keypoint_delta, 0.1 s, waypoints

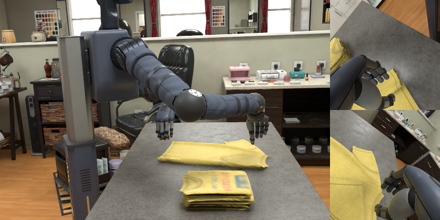R 331 439 1334, 6 98 18, 33 -19 93, 34, tips 15 23 124, 21 72 125, 4 73 125, -13 72 122, -28 75 109. L -24 439 1436, 6 98 17, 31 -18 93, 33, tips 15 -24 124, 21 -71 125, 4 -72 125, -12 -73 122, -28 -74 109. Base. Camera 543, -1 23 97, 100 4 0

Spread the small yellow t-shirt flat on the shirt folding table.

R504499571494499485495503494t500498500i500501500m500498500r500500500l500500500 L516502547497504495494501486t500502500i500499500m500499500r500499500l500500500 B501500500
